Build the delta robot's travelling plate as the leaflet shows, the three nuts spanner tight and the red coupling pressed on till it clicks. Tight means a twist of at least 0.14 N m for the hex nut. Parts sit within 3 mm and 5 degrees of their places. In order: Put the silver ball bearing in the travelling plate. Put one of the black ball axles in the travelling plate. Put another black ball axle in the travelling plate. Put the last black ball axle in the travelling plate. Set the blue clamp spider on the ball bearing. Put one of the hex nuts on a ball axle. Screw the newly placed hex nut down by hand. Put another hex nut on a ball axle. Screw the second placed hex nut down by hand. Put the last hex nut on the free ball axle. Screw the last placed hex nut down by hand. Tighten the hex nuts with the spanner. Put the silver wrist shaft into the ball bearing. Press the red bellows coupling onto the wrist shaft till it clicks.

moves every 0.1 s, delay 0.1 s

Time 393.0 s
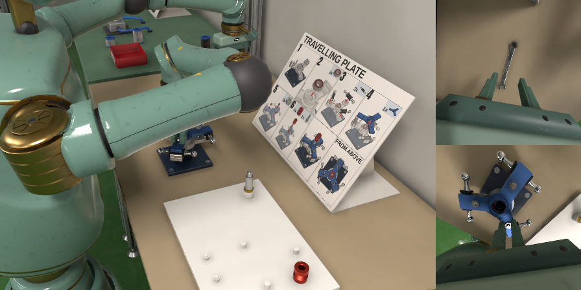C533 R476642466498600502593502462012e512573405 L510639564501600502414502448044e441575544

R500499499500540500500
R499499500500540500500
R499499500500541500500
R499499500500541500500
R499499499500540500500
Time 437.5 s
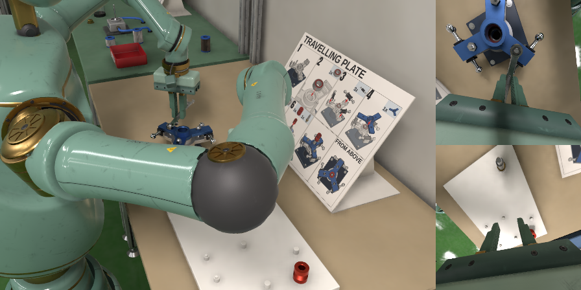C533 R520631406498600501599502513038e506570335 L474643499502600500404502529012e429565550

L501500499500502500500
L501500499500502500500
hold
hold
hold
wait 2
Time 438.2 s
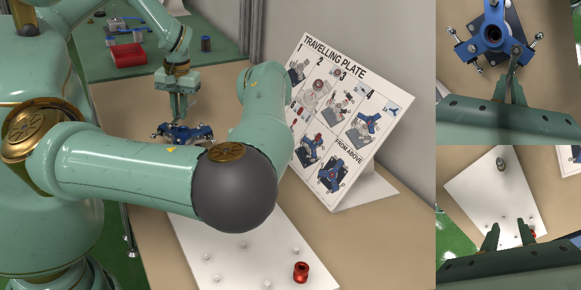C533 R520631406498600501599502513038e506570335 L475643499502600500405502532012e429565550

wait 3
L500500500500501500500
L501500499500502500500
L501500499501503500500
L501499499501503499500
L502500499500504500500
L502500499500504500500
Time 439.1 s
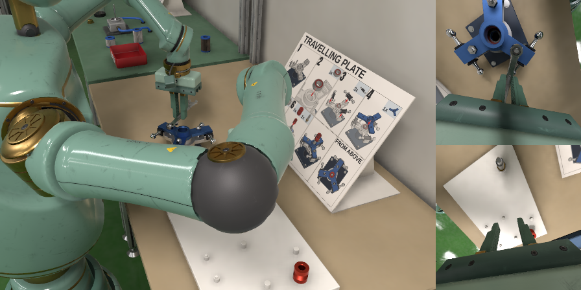C533 R520631405498600501599502513038e506570335 L475643499503600500406502535012e429565550

L502500499500504500500
L502500498500504500500
L502500498500504500500
L501500499500503500500
L501500499500503500500
